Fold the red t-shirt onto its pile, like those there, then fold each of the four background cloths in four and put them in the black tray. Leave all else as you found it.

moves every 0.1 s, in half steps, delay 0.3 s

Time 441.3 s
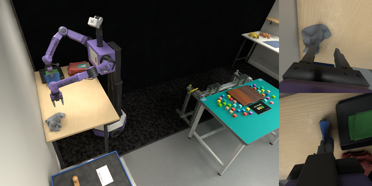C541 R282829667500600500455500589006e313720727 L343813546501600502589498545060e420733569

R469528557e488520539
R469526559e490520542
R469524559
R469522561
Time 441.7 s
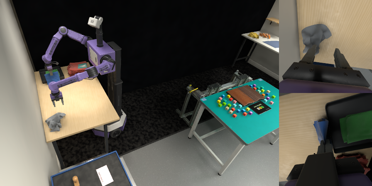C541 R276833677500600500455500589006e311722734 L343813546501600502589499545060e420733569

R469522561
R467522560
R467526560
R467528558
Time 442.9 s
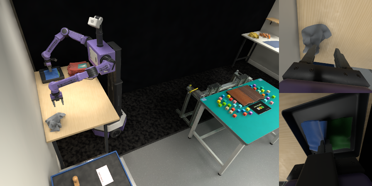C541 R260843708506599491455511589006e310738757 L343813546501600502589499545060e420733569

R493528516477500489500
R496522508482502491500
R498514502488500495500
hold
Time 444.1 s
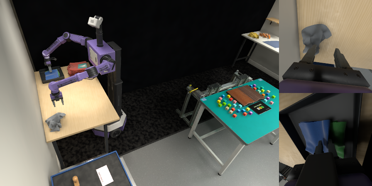C541 R257850715517593467458538583020e310750761 L343813546501600502589498545060e420733569

R498500506504500502500
R493496512510500504500
R491488518516500509500
R489482519521500511500
R489472523523500513500
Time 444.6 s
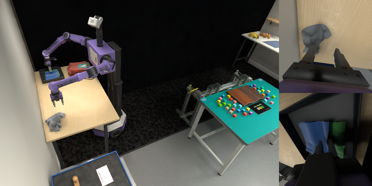C541 R256850715517593468458536583020e310749761 L343813546501600502589498545060e420733569

R489462521525500513500
R493456512525500513500
R500454502525500511500e510450498
R510452491523500511500e510452498
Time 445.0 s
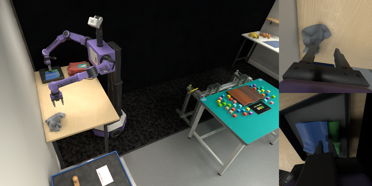C541 R254846719510597480456523587020e311743762 L343813546501600502589498545060e420733569

R517452485519500511500
R521456483518500509500
R521464483516500507500
R523470479514500507500
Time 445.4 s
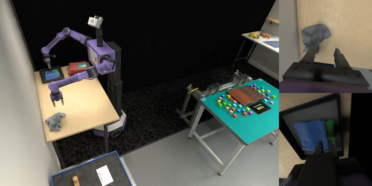C541 R254837720503600494455507589020e313734762 L343813546501600502589498545060e420733569

R525474475512500507500
R529474473512500505500
R533474472510500504500
R536476470510500504500
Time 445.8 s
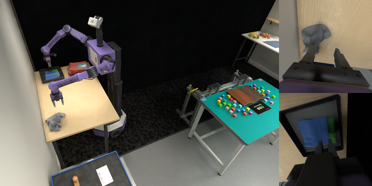C541 R258830717498600503455496589020e314726760 L343813546501600502589498545060e420733569

R538480468508500504500
R538486466506500502500e507474480
R536492468504500500500e505480482
R529496473504500500500e503486486
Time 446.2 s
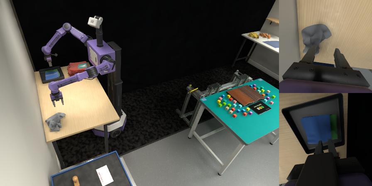C541 R264824712495599509456489589020e316719756 L343813546501600502589498545060e420733569

R523498479e503488488
R515502487e502494492
hold
hold
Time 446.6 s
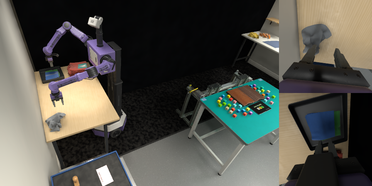C541 R269822706494599512456486589020e317716753 L343813546501600502589498545060e420733569

hold
R507502486498494500524 L498508500
R515500471496490498500 L498510500
R526496451494482498500 L496516500
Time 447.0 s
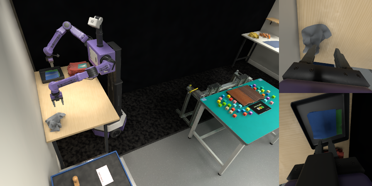C541 R271822705494599512456486589020e317716753 L343813546501600502589498545060e420733569

R537494438494478498500 L496518498
R544492424492474498500e499494482 L494522498
R548490416490470498500e497496482 L492524496
R550490414488468497500e497498484 L492526498
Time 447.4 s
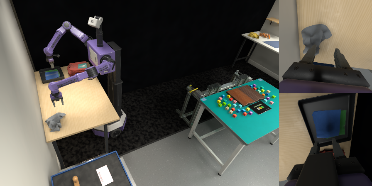C541 R274820698494599509448489585044e317715751 L343814546501600502589498545060e419734570

R550490416486466497500e497498484 L492526498
R548490424486466497500e497502488 L494526498
R544490430484468497500 L496526498
R541494436484468499500 L496526498
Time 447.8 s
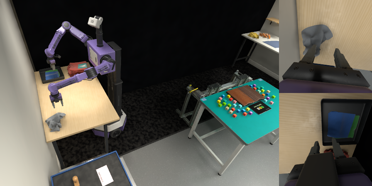C541 R283817683494600502433495574044e316714747 L341818546501600502589498545060e417736570

R539494438482470501500 L494526498
R539496440482468501500 L494526498
R541496442482468503500e494512504 L492526498
R541498446480468503500 L494526498
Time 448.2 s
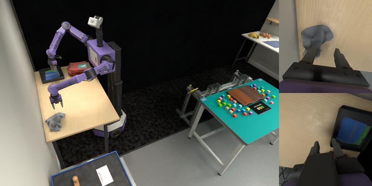C541 R291815671495599491419501559044e316715745 L341821545501600502589498545060e415738570

R541498450478468505500 L494526498
R538496454478470505500 L494524498
R540496456478470507500 L494524498
R540498458476472507500 L494526496
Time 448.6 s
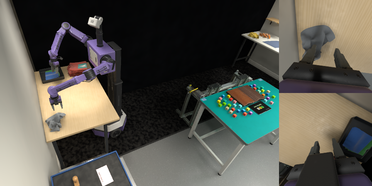C541 R298813661496598479409505542044e315717746 L339825545501600502589498545060e414741571

R540498460476472507500 L494526498
R540500464476472507500 L494526498
R538500466476474507500e493520518 L496526500
R538502468474476507500e493522518 L496524498
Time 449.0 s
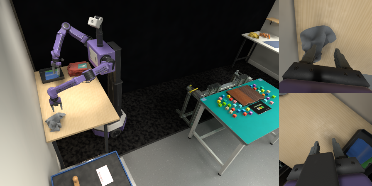C541 R305811654496593465403506524044e314718748 L338828544501600502589498545060e412744572

R538502470474478507500e493522516 L498524498
R536502470474480507500e493522516 L498526498
R535500472474482505500e493522514 L498526498
R533502474474484501500 L498526498
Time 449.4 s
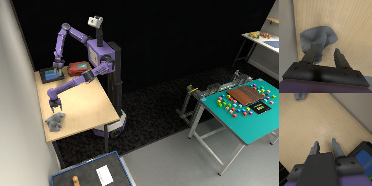C541 R312811648499587451400503509044e313721750 L337832544501600502589498545060e410746572

R531500476474486499500 L498528500
R529502477474486499500 L498526500
R527500479474486499500 L496526500
R529502481472486497500 L496526498
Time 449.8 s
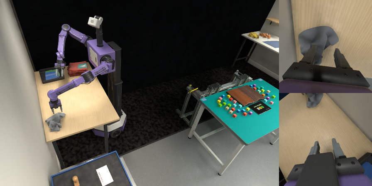C541 R318810643503578438400502498044e312725752 L337835544501600502589498545060e409749573

R529502481472486495500 L496528498
R531502484472486495500 L498528498
R531502484470486493500 L498528500
R531502484470486493500 L498526500
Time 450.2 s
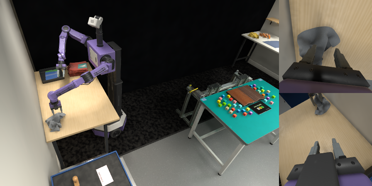C541 R323808639510567426401502489044e311730755 L337839544501600502589498545060e408751574

R531502484468486490500 L498528500
R529500485468486490500 L498528498
R527500487466486490500 L498526498
R524502491466486490500 L498526500
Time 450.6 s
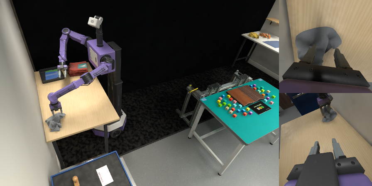C541 R329807635519553417402504480044e310742759 L336843544501600502589498545060e406754575

R524504491466486490500 L498526500
R524504493465486488500 L498526500
R524504493463484486500 L498526498
R522502495463484486500 L498526498
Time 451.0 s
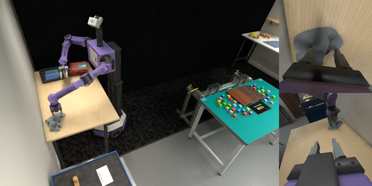C541 R333806633529535411405504470044e313764765 L336847544501600502589498545060e405757576

R522500495461484486500 L500526498
R522500497463486486500 L500526500
R520502499467488486500 L502522498
R516504501475490489500 L500520500
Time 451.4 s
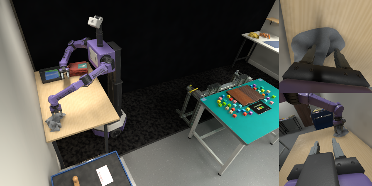C541 R338805632540513409408503460044e320782766 L335850543501600502589498545060e404761577

R512504501480492491500 L502516498
R508504500488494493500 L500512500
hold
R502506500
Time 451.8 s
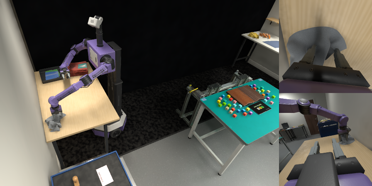C541 R341804633546494411411502454044e325792764 L336853543501600502589498545060e403763578

hold
L500506500
hold
L500506500500500500490
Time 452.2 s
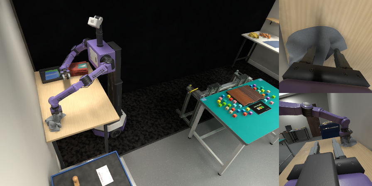C541 R341804633547492412412502453044e326793764 L336853543501600502589498545060e403763578

L500506500500500500490
L500506500500500500490
L500506500500500500490
L500506500500500500490
L500506500500500500490
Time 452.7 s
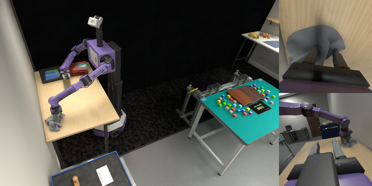C541 R341804633547492412412503453044e326793764 L336853543501600502589498545040e403763578

L500506500500500500490
L500506500500500500490
L500506500500500500490
L500506500500500500490
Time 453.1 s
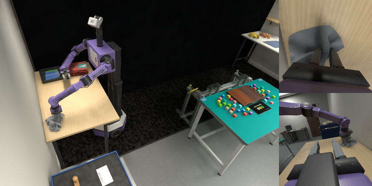C541 R341804633547492412412503453044e326793764 L336853543501600502589498545020e403763578

L500506500500500500494
L500506500500500500494
hold
hold
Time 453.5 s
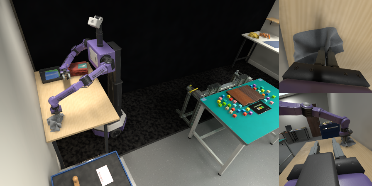C541 R341804633547492412412503453044e326793764 L336853543501600502589498545004e403763578

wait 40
L502490500
L502474502
L504450504
L506436508
L510418508
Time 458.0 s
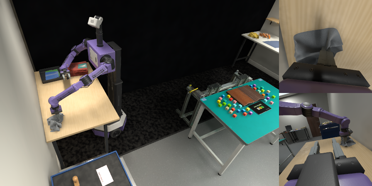C541 R341804633547492412412503453044e326793764 L336852543501600502589498545003e404761577

L511406511
L513398511
L513396515e533420490
L513396517
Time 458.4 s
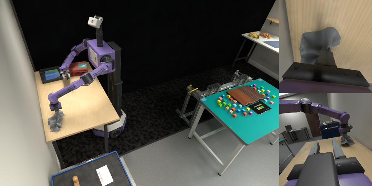C541 R341804633547492412412503453044e326793764 L337839544500600502589499545003e409749573

L513396521
L513398525
L514400531
L516402533
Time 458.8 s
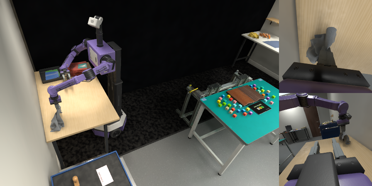C541 R341804633547491412412503453044e326793764 L339820547500600502589499545003e415736571

L516402537
L516404539
L514404543
L514404545
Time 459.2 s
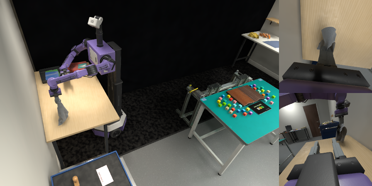C541 R341804633547492412412503453044e326793764 L341801552500600502589499545003e422725571

L514402547
L516402547
L516404547
L518406547
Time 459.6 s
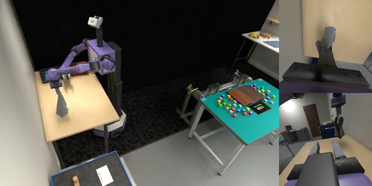C541 R341804633547491412412503453044e326793764 L344783559500600502589499545003e427716574

L520406549
L517408551
L517408551
L517408551
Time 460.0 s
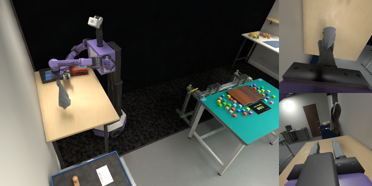C541 R341804633547491412412503453044e326793764 L347766567500600502589499545003e432709577

L517408551
L517408553
L519412553
L519412553e508458544
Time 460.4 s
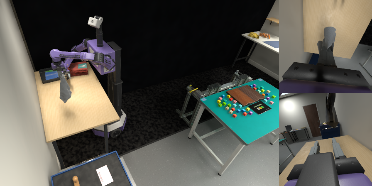C541 R341804633547491412412503453044e326793764 L350748576500600502589499545003e435702582

L517414553
L517412555
L517414557
L517420553
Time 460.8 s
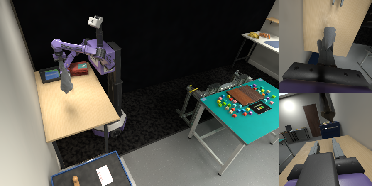C541 R341804633547492412412503453044e326793764 L354732585500600502589499545003e437695590

L518432549
L516446539
L512462531
L507480516
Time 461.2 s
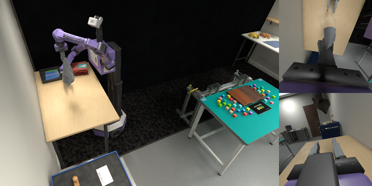C541 R341804633547491412412503453044e326793764 L357716595500600502589499545003e437689598

hold
hold
L500506500
L500506500
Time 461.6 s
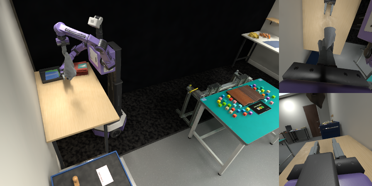C541 R341804633547491412412503453044e326793764 L359708600500600502589499545003e437687601

hold
hold
hold
hold
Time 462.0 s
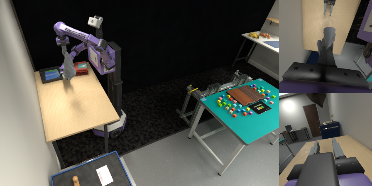C541 R341804633547492412412503453044e326793764 L359708600501600502589498545003e437687601

hold
hold
hold
hold
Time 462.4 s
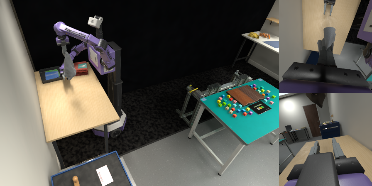C541 R341804633547492412412503453044e326793764 L359708600501600502589498545003e437687601

hold
hold
hold
hold
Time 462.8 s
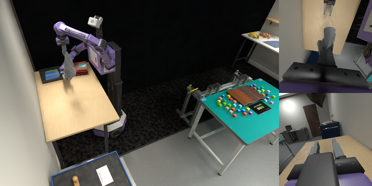C541 R341804633547492412412503453044e326793764 L359708600501600502589498545003e437687601

hold
hold
hold
hold
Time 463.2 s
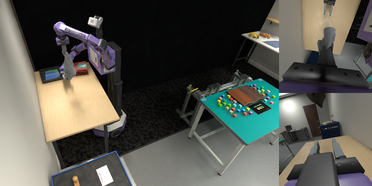C541 R341804633547492412412503453044e326793764 L359708600501600502589498545003e437687601

hold
hold
hold
hold
hold
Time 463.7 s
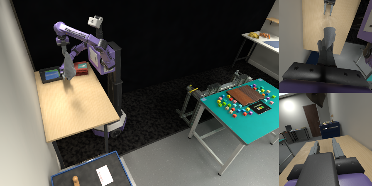C541 R341804633547492412412503453044e326793764 L359708600501600502589498545003e437687601

hold
hold
R502504498498500500500 L502506502500506500500
R502502494496500498500 L504508506500514500500
R504500492492500498500 L505510510500522500500
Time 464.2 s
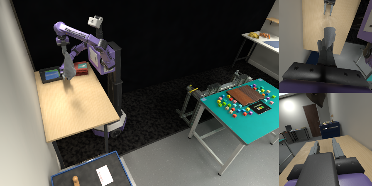C541 R341804633547492412412503453044e326793764 L359708600501600502589498545003e437687601

R504498490490500496500 L507510514500528500500
R507496488490502496500 L507512516500536500500
R509492486488502493500 L509512518500540500500
R509490484488502493500 L509514518500542500500
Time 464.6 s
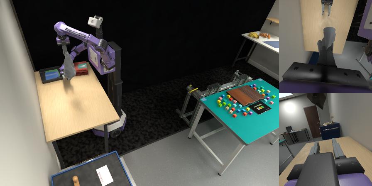C541 R342803632547488413412502453044e327795762 L359709602501600502594498535003e438687601

R511490485486500493500 L511514519500542500500
R511492483486500493500 L511514519500544500500
R511492483486500493500 L511514519500544500500
R509490482486500493500 L511516521500544498500
